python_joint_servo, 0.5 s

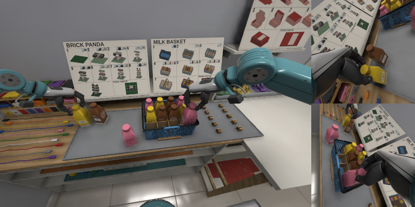R joints 88 70 -66 130 82 -68 21, 444 -222 206, 0 0 -100, 78 62 0, 22, tips 16 29 124, 22 65 125, 4 66 124. L joints 93 58 -82 81 103 -57 -29, 594 315 142, 0 0 -100, -69 72 0, 47, tips 15 -16 124, 21 -78 125, 4 -78 125. Torso joints 255. Camera 170 -14 513, 71 -13 -69, -18 -98 0
right.servo_j([1.538, 1.229, -1.153, 2.260, 1.432, -1.182, 0.371])
right.gripper.move(0.022)
right.move_thumb(0.016, 0.029, 0.124)
right.move_index(0.022, 0.065, 0.125)
right.move_middle(0.004, 0.066, 0.124)
left.servo_j([1.618, 1.012, -1.437, 1.409, 1.793, -1.001, -0.499])
left.gripper.move(0.047)
left.move_thumb(0.015, -0.016, 0.124)
left.move_index(0.021, -0.078, 0.125)
left.move_middle(0.004, -0.078, 0.125)
torso.move(0.255)

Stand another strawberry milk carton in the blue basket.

right.servo_j([1.521, 1.232, -1.162, 2.261, 1.414, -1.165, 0.370])
right.gripper.move(0.007)
right.move_thumb(0.020, 0.058, 0.113)
right.move_index(0.021, 0.046, 0.118)
right.move_middle(0.005, 0.056, 0.121)
left.servo_j([1.618, 1.008, -1.437, 1.403, 1.794, -1.002, -0.501])
left.move_index(0.021, -0.077, 0.125)
